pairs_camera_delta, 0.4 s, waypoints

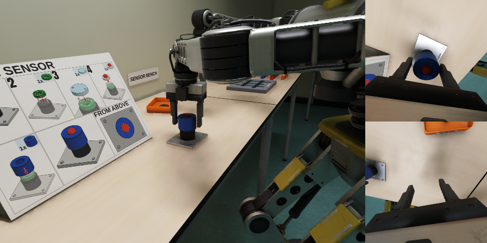R 76 -167 911, 3 93 35, 2 -35 93, 64. L 13 0 727, 3 93 36, 93 10 -34, 68. Base. Camera 320, -3 -93 -35

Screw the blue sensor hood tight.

R: position x=-1 y=+0 z=+0 rotation rx=+0.0 ry=-0.3 rz=-0.4 | L: position x=+1 y=+0 z=+0 rotation rx=-1.5 ry=-47.4 rz=-17.9 | base forward=+0 left=+0 turn_left=+0.0
